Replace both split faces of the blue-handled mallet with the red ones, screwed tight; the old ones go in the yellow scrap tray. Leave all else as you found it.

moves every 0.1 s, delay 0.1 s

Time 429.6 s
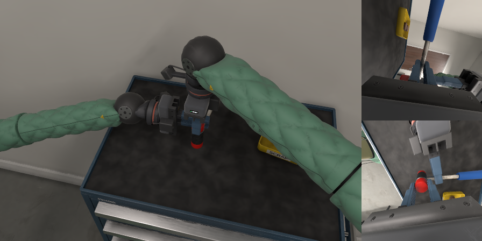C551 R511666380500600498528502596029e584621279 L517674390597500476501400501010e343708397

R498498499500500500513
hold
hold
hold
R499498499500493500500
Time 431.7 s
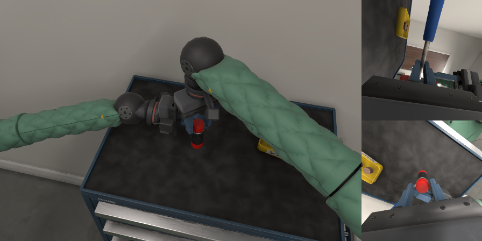C551 R509666381501600501423502437042e585627280 L517674390597500476501400501010e343708397

R498499499500448500500e499505504
R498499499500449500500
R498498499500448500500
R499499499500447500500e499506504
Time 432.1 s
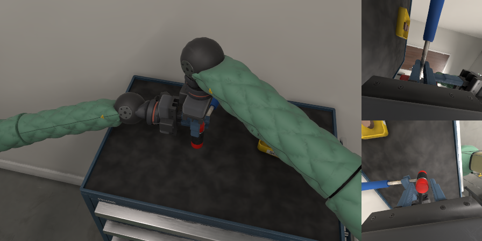C551 R509666380500600502485502401042e585629280 L517674390597500476501400501010e343708396

R499499500500447500500
R498498499500447500500
R498498499500447500500
R498498499500448500500e499505504
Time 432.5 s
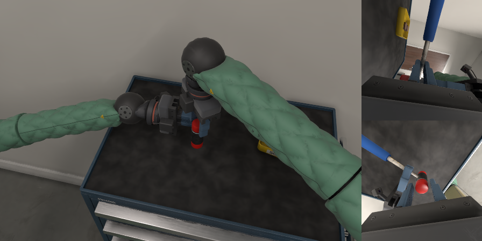C551 R509666379498600501557502418042e585630280 L517674390597500476501400501010e343708396

R499499499500448500500
R499498499500448500500
R499498500500449500500e498505506
R498498500500456500500
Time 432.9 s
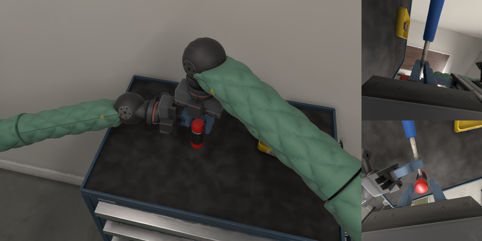C551 R510666379498600500597502478042e585632280 L517674390597500476501400501010e343708396

R498498499500465500500
R498499499500479499500
R499498499
hold
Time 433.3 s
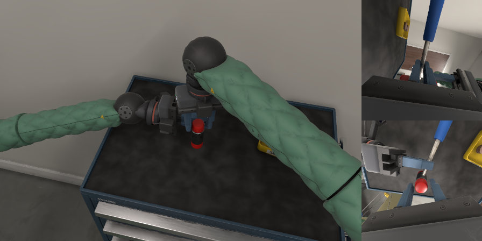C551 R510666379498600499598502521042e585632281 L517674390597500476501400501010e343708396

hold
R498499499500500500460
R498499499500500500460
R498498499500500500461
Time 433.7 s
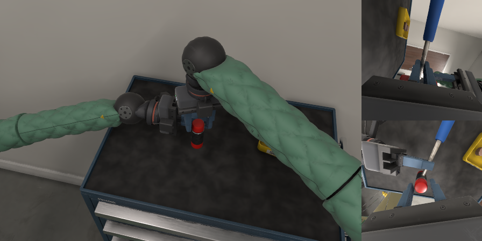C551 R510666379498600499598502521031e585632281 L517674390597500476501400501010e343708396

hold
hold
hold
R499499500500511500500
R499499500500523500500
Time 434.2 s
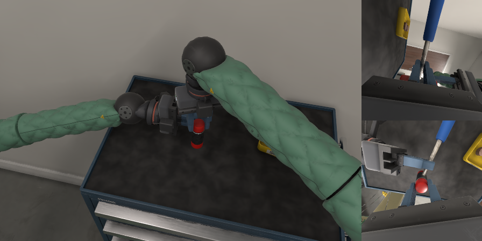C551 R510666379498600499598502520030e585632281 L517674390597500476501400502010e343707396

R499499500501536500500e499499502
R498499499501546500500
R498499499500552500500 L498496498
R499498500500553500500e499499503
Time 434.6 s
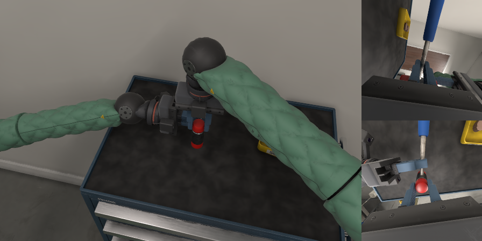C551 R509667379498600500594502467030e585631280 L517674390597501476501400501010e343708397

R499499500500554500500
R499499499501553499500
R499499499501552499500e499499502
R499498500501552499500
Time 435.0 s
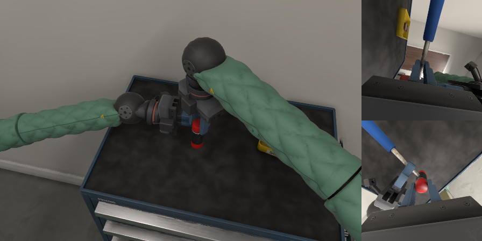C551 R509667379499600501545501411030e585630280 L517674390597500476500400501010e343708396

R499498500501552499500
R499498500501553499500e499497503
R499499500501553499500
R499498500501552499500
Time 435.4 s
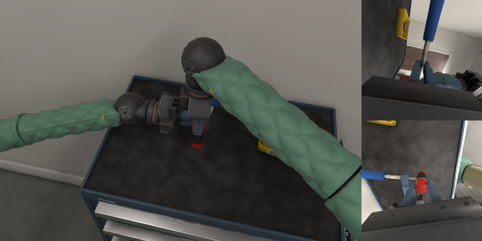C551 R509667381499600501473501404030e585628280 L517674390597500476500400501010e343708396

R499499500501552499500
R499499500501553499500e498497504
R499499500501554499500
R499498499501553498500
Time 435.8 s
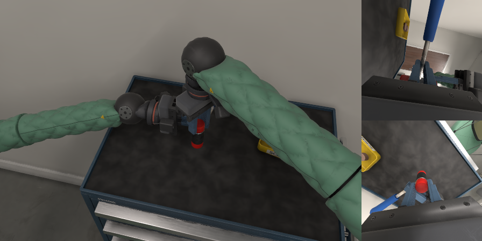C551 R509667381500600501415500448030e585627280 L517674390597500476500400501010e343708396

R499498499500553498500
R499498500500553499500e498497505
R499499500500553499500
R499499500500552499500
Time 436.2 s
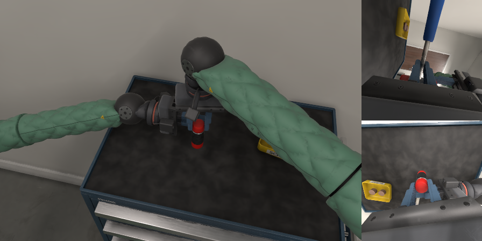C551 R510666381501600499402501519030e584625280 L517674390597500476500400501010e343708396

R499499499500553498500
R499499499500553499500e498497504
R499499499500553499500
R498499499500553499500
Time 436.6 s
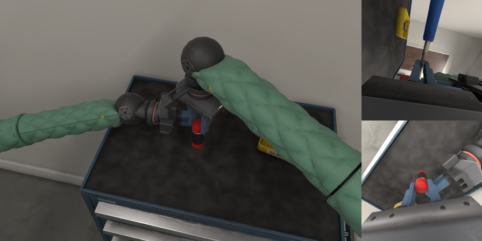C551 R511667381501600499441502581030e584624279 L517674390597500476500400501010e343708397

R498499499500553499500
R499499499500551499500e499497503
R499499499500542500500
R498499499500532500500
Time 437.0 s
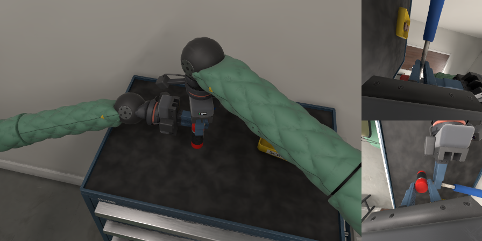C551 R511667380500600498510502599030e584622279 L517674390597500476501400501010e343708397

R498499499500517500500
hold
R499499499499501500500
R498499499
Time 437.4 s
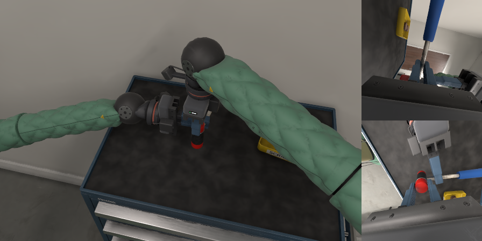C551 R511667380500600498531502595030e584622279 L517674390597500476501400501010e343708397

hold
R498499499500500500515
R499499499500500500513
hold
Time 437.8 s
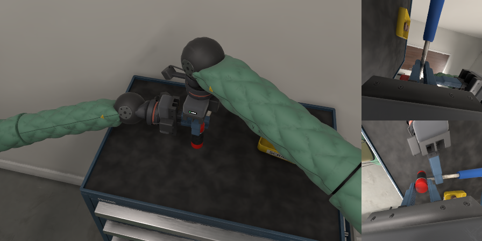C551 R511667380500600498532502595043e584622279 L517674390597500476501400501010e343708397

hold
R498498499500498500500
R498498499500489500500
R498498499500478500500
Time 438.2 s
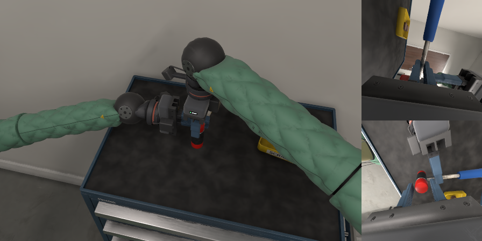C551 R511667380500600498526502596043e584622279 L517674390597500476501400501010e343708396

R498498499500464500500e498503506
R499498500500454500500
R499498500500449500500
R499498499500448500500e499506505
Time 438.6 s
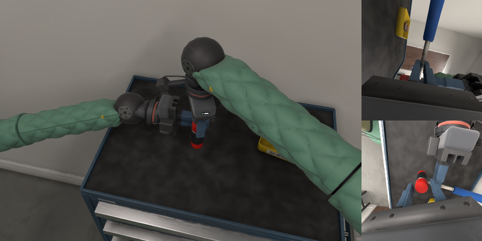C551 R511667380501600498467502594043e584624279 L517674390597500476501400501010e343708397

R498499499500447500500
R498499500501448500500
R498499500501447500500e499506505
R499498499501447500500
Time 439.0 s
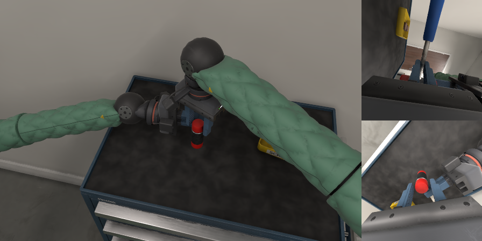C551 R511667381501600499412502548043e584625280 L517674390597500476501400501010e343708396

R499498499500446500500
R498499498500447499500
R498497499500448499500e499504504
R498497499500447500500
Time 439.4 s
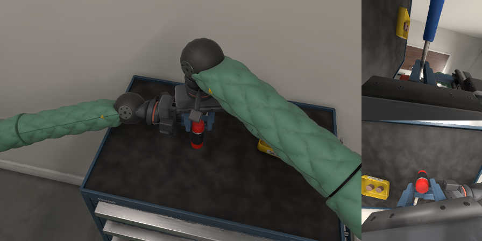C551 R510667381502600501404502474043e585626280 L517674390597500476501400501010e343708396

R499498500500448500500
R498498500500447500500e499505504
R498499499500447500500
R498498499500447500500
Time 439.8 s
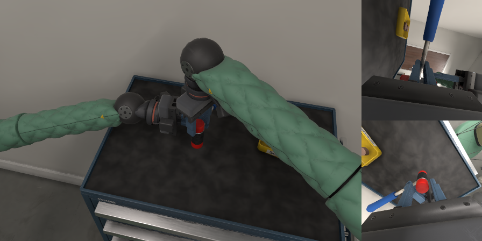C551 R509667381501600502447502415043e585628280 L517674390597500476501400501010e343708397

R498498499500447500500
R498499499500448500500e499505504
R498499499500448500500
R499498499500448500500
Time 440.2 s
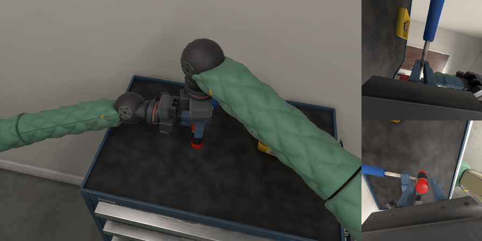C551 R509667380499600502519502402043e585629280 L517674390597500476501400501010e343708397

R498498499500448500500e499506504
R498498499500447500500
R498498499500447500500
R498498499500448500500e499506505
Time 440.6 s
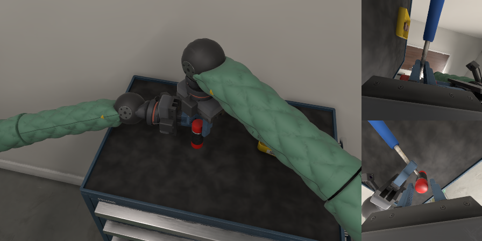C551 R509667379498600501581502441043e585631280 L517674390597500476501400501010e343708397

R498498499500447500500
R498498499500450500500
R498500499500458500500e498505505
R499498500500470500500
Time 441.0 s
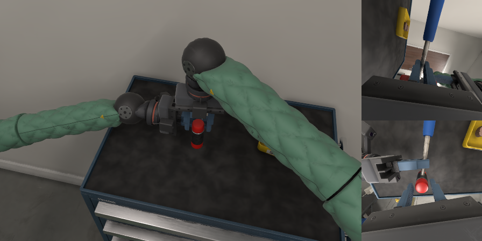C551 R510667379498600499600503506043e585632280 L517674390597500476501400501010e343708396

R499498500500483499500
R498497499
hold
hold
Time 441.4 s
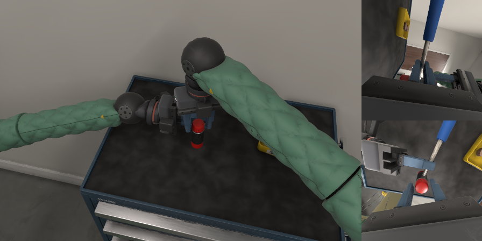C551 R510667379498600499598502521043e585632281 L517674390597500476501400501010e343708397

hold
R499498500500500500460
R499499500500500500460
R498498499500500500460
R498498499500500500469
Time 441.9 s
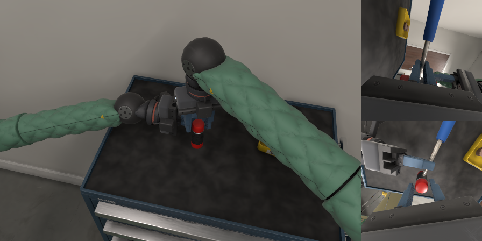C551 R510667379498600499598502521030e585632281 L517674390597500476501400501010e343708397

hold
hold
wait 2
R498499499500510500500
R498499499501523500500
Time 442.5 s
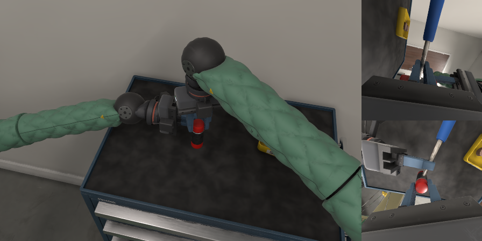C551 R510667379498600499598502520029e585632281 L517674390597500476501400501010e343708397

R498498499500537500500
R498498499500546500500e499498503
R499498500500551500500
R499499500500552500500
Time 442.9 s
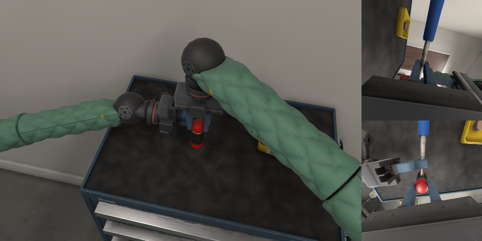C551 R509667379498600500594502466029e585631280 L517674390597500476501400501010e343708396

R499499499500553500500e499500503
R499498500501553500500
R499498500501553500500
R498499499501552500500e499499502
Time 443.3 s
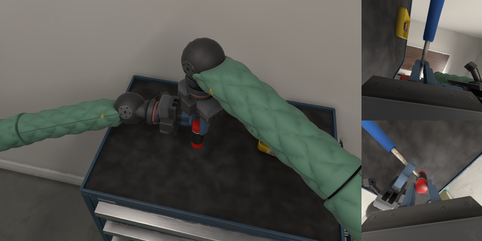C551 R509667380499600501546501411029e585630280 L517674390597501476501400501010e343707396

R499498500501553500500
R499498500501554500500
R499497500501553500500
R498498499501552499500e499497503
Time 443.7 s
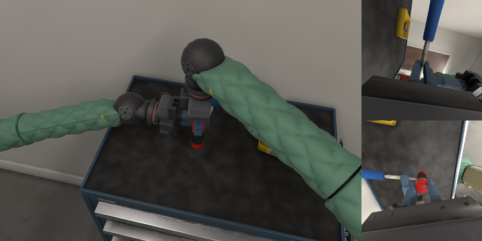C551 R509667381500600501473501404029e585629280 L517674390597501476501400501010e343707397

R498498499501552499500
R498498499501554499500
R499498499501553500500e499499502
R499498500501552500500
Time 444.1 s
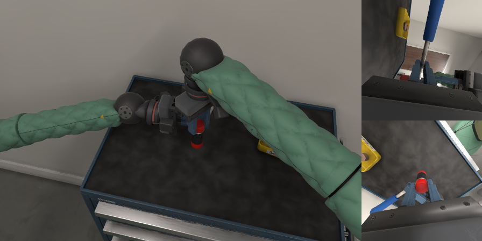C551 R509667381501600501415501448029e585627280 L517674390597500476500400501010e343708397

R499498500501552499500
R499498500501552499500
R499499499501553499500e499497503
R499498499501552499500
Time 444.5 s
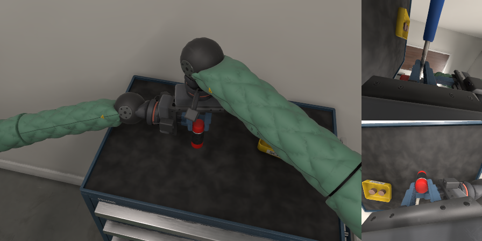C551 R510667381501600499402501519029e584626280 L517674390597500476500400501010e343708397

R499498499500553499500
R499499499500554499500
R499499500500553499500e499498503
R499499500500553499500
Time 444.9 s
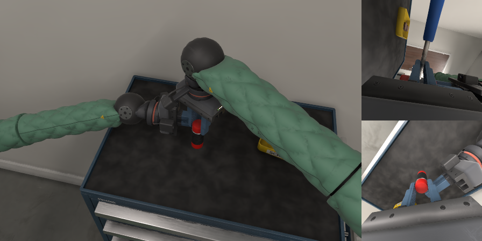C551 R511667381501600498441502581029e584624280 L517674390597500476500400501010e343708396

R498498499500553499500
R498498499500551499500e499498503
R498499499500542499500
R499499499500531499500
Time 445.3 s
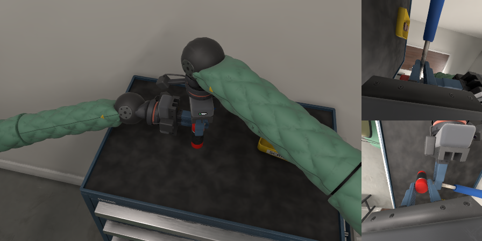C551 R511667380500600498510502599029e584622279 L517674390597500476500400501010e343708396

R499499499500517500500
R499499499500506500500
hold
hold
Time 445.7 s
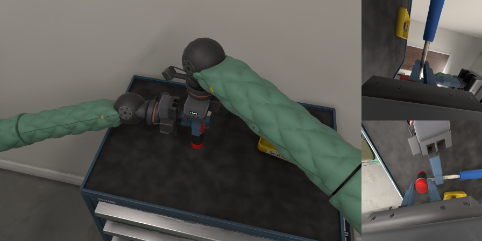C551 R511667379499600498531502595029e584622279 L517674390597500476501400501010e343708397

R498498499500500499515
R498498499500500499513
hold
hold
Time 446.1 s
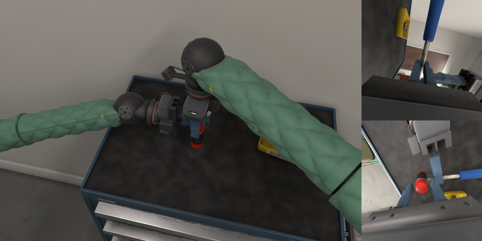C551 R511667379500600498531502595042e584622279 L517674390597500476501400501010e343708396

R499499499500498500500
R499498499500490500500
R499498499500479500500
R498498500500465500500e499503505
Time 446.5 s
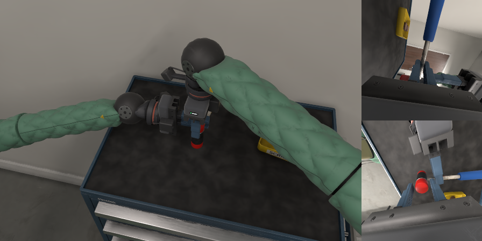C551 R511667379500600498522502598042e584623279 L517674390597500476501400501010e343708396

R498499500500453500500
R498498500500448500500
R498498499500448500500e499506505
R499498499501446500500
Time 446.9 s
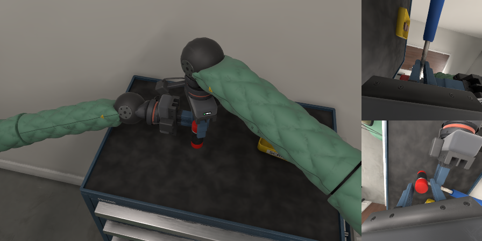C551 R511667381501600498459502591042e584624280 L517674390597500476501400501010e343708396

R499498499501447500500
R499498499500448500500e499506504
R498498499500448500500
R498498499500448500500
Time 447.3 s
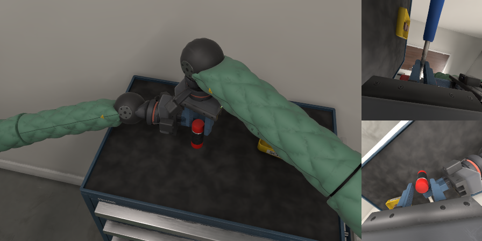C551 R511667381502600499408502538042e584625280 L517674390597500476501400501010e343708397

R498498499500447500500e499504504
R499499499500448500500
R499498499500448500500
R498499499500447500500
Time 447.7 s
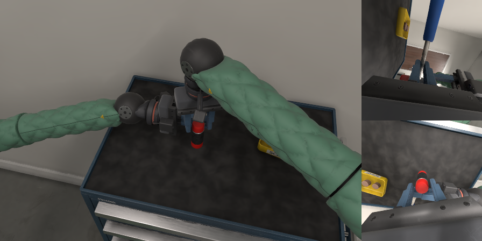C551 R510667381501600501406502466042e585627279 L517674390597500476501400501010e343708397

R498498500500447500500e499505505
R498498500500447500500
R498498500500448500500
R498500499500447500500
